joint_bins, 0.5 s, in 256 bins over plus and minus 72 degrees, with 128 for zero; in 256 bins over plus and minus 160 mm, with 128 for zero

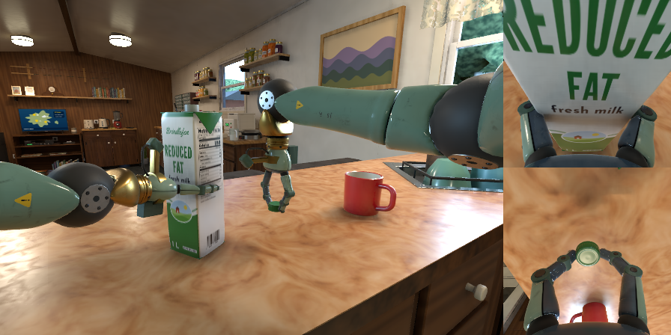R joints 61 49 -50 78 -113 99 -162, 451 -301 987, 0 0 -100, 100 3 0, 21, tips 0 -15 96, 0 17 97. L joints 73 7 -95 67 -104 -4 -92, 503 -178 1027, 46 -87 -17, -89 -46 0, 63, tips 0 36 97, 0 -37 97. Torso joints 454. Camera 113 -50 1137, 84 -50 -20, -51 -86 0

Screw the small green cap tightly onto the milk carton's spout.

174 131 98 126 154 142 136 20 128 128 128 128 128 128 128 128 127 128 128 127 128 147 128 128 128 128 128 128 129
